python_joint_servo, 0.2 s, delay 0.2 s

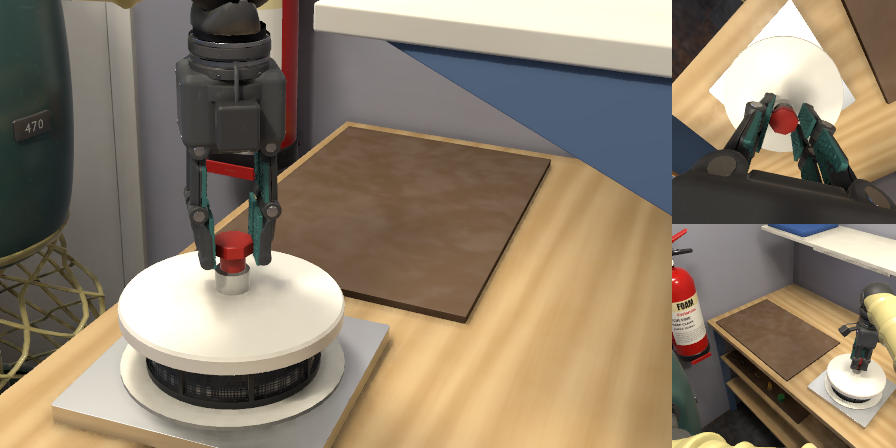R joints 127 49 63 109 -67 -85 -80, 682 -229 902, 0 1 -100, 73 69 0, 33. Torso joints 407. Camera 1094 -802 1242, -43 80 -42, 87 49 4
arm.servo_j([2.217, 0.863, 1.104, 1.911, -1.169, -1.483, -1.393])
arm.gripper.move(0.033)
torso.move(0.407)

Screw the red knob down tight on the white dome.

arm.servo_j([2.291, 0.835, 1.004, 1.910, -1.133, -1.433, -0.570])
arm.gripper.move(0.000)
